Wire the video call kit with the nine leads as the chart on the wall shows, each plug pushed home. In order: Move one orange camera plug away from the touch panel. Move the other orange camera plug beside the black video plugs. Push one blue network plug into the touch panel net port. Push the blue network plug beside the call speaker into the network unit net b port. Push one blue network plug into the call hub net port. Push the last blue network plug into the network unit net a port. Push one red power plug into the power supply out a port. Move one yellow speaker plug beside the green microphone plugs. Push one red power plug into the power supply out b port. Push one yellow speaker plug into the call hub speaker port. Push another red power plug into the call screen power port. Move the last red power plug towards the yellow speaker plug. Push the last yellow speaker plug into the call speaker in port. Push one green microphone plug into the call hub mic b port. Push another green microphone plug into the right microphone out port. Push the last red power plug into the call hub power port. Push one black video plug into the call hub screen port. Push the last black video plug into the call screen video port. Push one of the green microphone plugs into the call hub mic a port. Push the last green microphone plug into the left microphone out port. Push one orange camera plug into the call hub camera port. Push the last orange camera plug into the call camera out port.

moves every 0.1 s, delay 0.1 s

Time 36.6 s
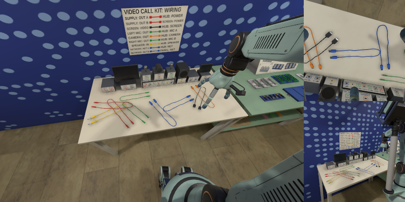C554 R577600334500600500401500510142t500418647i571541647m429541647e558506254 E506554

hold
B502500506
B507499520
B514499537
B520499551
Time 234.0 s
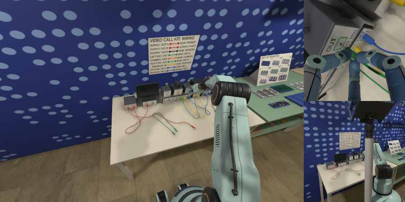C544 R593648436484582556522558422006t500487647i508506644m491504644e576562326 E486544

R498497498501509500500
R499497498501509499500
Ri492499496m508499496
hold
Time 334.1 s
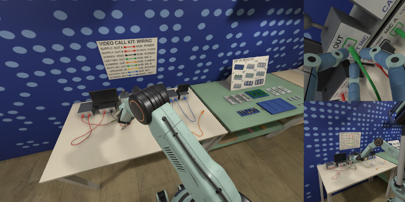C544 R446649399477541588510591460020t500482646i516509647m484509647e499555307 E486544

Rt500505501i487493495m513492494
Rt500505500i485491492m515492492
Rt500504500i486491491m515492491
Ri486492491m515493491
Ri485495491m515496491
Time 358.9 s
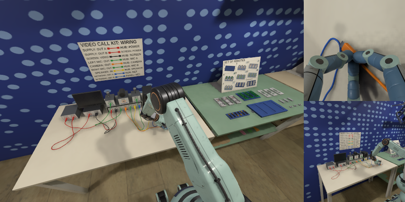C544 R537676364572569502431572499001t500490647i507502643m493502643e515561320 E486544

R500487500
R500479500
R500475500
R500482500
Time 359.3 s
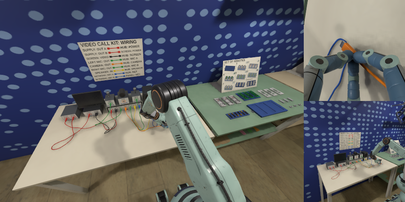C544 R537669364572569502431572499001t500490647i507502643m493503643e516557319 E486544

R500494500
hold
hold
R490492495500496501500
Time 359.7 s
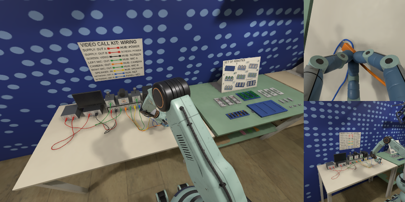C544 R537666364572569502431572499001t500490647i507502643m493503643e517553317 E486544

R479485489499490502500
R466483483497482503500
R456485479495476503500
R451486478494472503500
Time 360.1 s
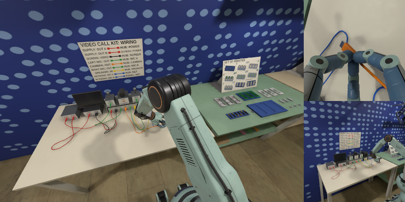C544 R525661359568572514430570482001t500490647i507502643m493502643e514547310 E486544

R447487478493468504500
R448487479493468505500
R448487481494467505500
R448488484495467505500
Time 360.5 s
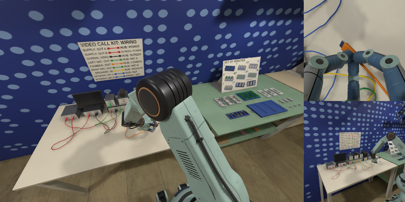C544 R502655350552578536444562445001t500490647i507502643m492503643e508536297 E486544

R447489487496467505500
R446489493497468505500
R443488499498467505500
R444489514500470505500
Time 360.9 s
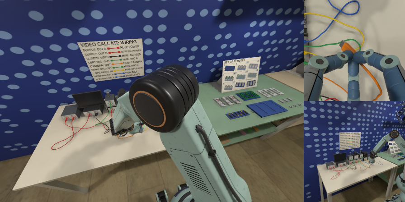C544 R477650346524582551475556421001t500490647i507502643m492503643e507529287 E486544

R447490530502473505500
R454492545503477505500
R463494554505480504500
R472495560506484504500
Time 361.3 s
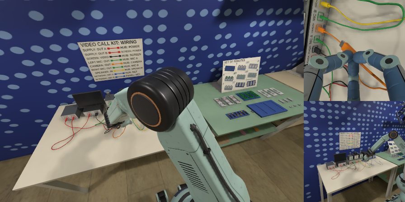C544 R455646359498582558503558418001t500490647i507502643m492503643e506531288 E486544

R478497561507487503500
R485500556507491503500
R490504549506495502500
R494507540504498502500
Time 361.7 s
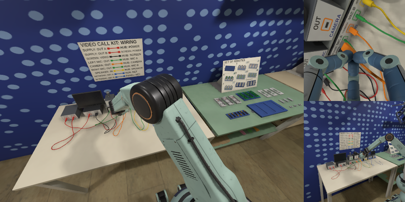C544 R445645384485576563515565425001t500490647i507502643m492503643e504540298 E486544

R497508532503499502500
R499505520
R501502508501501501500
hold
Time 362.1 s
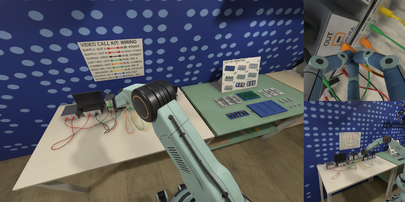C544 R443648394482574565515567428001t500490647i507502643m492503643e503548304 E486544

hold
hold
hold
R499500502
R498500504
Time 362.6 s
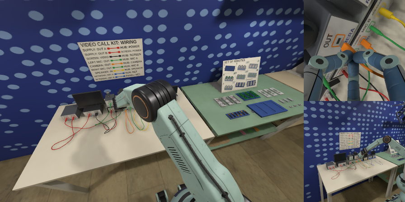C544 R444648395483574565515567428001t500490647i507502643m492503643e503549304 E486544

R498500505
R499500505
R499500504
R499499504
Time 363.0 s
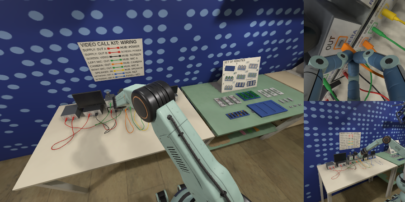C544 R443648397483574565515567428001t500490647i507503643m492503643e502550305 E486544

hold
R499500502
hold
hold
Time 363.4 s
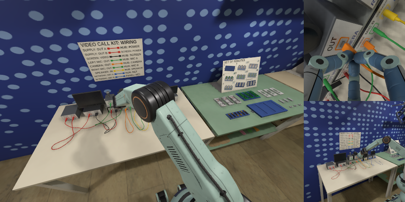C544 R443648397483574565515567428002t500490647i507504643m492504643e502550306 E486544

R501501501504500501500
R501501501507500502500
R500501500509500502500
R500501500510500502500
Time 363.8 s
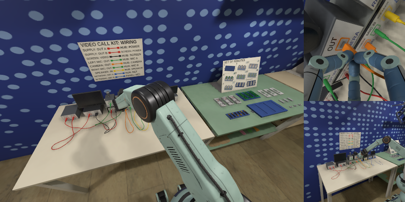C544 R443648397482569570514572432002t500490647i507504643m492504643e502550305 E486544

R500502500513500503500
R500503500517500504500
R499503500518500505500
R498502501517500505500
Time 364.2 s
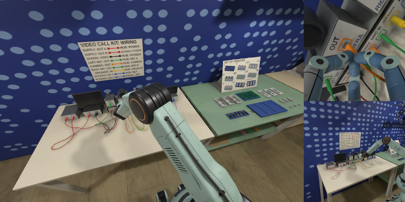C544 R443649397479552583510585449002t500490647i507504643m492505643e500552305 E486544

R498501503511500503500
R498500506505500502500
R498499510502500501500
R497500513
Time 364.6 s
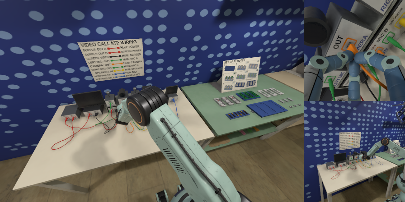C544 R442649398477541588506591460003t500490647i507505643m492505643e498555306 E486544

R497500514
R497500513
R497500513
hold
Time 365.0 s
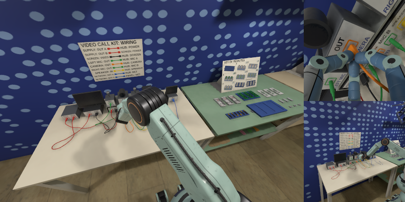C544 R442649400477541588507591460003t500490647i508505642m492504642e497557307 E486544

R498501507
R500501502
R500501499
R500501498
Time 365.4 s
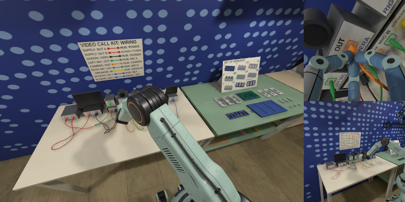C544 R442648398477540588507591460002t500490647i508504642m492504642e498556306 E486544

hold
R500501499i492499496m508499496
hold
hold
Rt500491499i509507504m491507504
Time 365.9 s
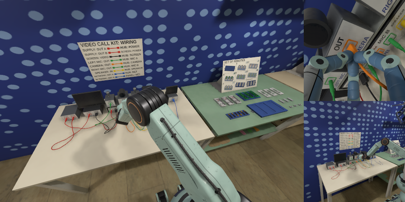C544 R442649398477540589506592460002t500490647i508503643m492503643e498556306 E486544

Rt500480500i522514505m478515505
Ri525516504m475517504
Ri516509501m486508501
Ri503502500m497501500
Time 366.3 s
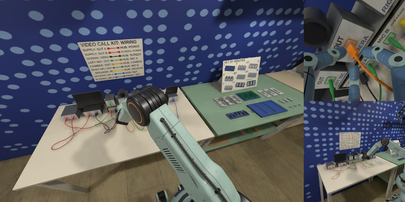C544 R442649398477540589506592460038t500474647i524514647m476514647e498556306 E486544

Ri497498500m503498500
hold
R501499498
R502496495
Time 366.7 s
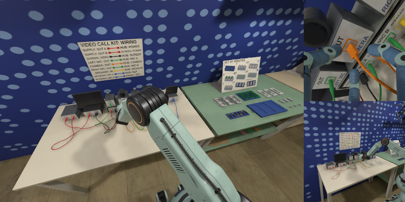C544 R442649398477540589506592460045t500470647i527516647m473515647e497556306 E486544

R503490488499499499500
R504484480
R502483468498499499500
R500487457497499498500
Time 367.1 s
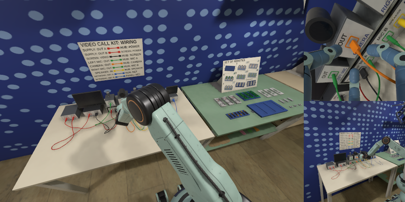C544 R444645392476541588507591460044t500470647i526515647m474515647e499550303 E486544

R498492447497499497500
R495496440497500496500
R490498440498501496500
R483498441499501496500
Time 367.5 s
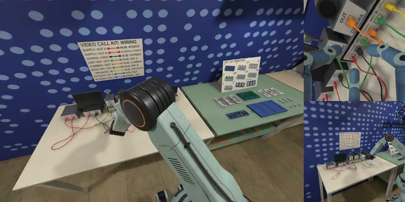C544 R443641370476545586512589456044t500470647i526515647m474515647e499540292 E486544

R472497446501501498500
R462498453502501500500
R455498462503502502500
R452497469503502504500
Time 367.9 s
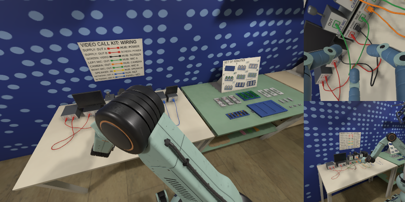C544 R432639347479545587514589457044t500470647i526515647m474515647e491538279 E486544

R458498474502501505500
R465498474501501504500
R475498475501500502500
R482499478500498501500
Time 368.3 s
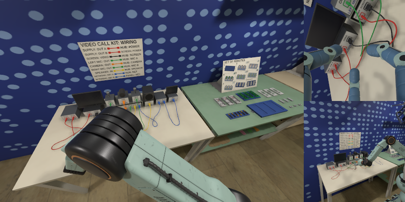C544 R413638334479541589507591460044t500470647i526515647m474515647e481545271 E486544

R491499487500498501500
hold
R500500500
hold
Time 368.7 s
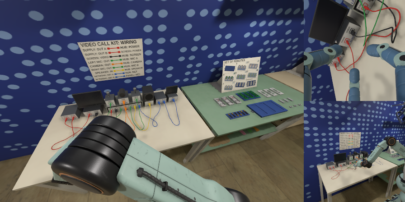C544 R409638328477540589507591460044t500470647i526515647m474515647e479546267 E486544

hold
hold
hold
hold
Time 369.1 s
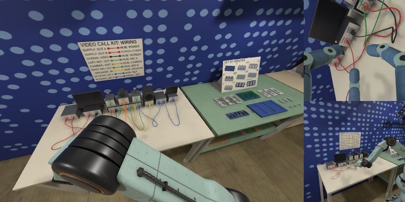C544 R409638328477540588507591460044t500470647i526515647m474515647e479546267 E486544

hold
hold
hold
hold
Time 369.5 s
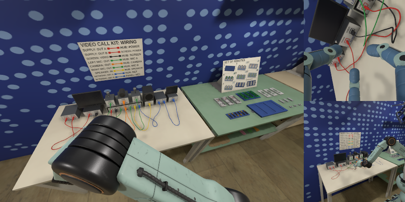C544 R409638328477540588507591460044t500470647i526515647m474515647e479546267 E486544

done
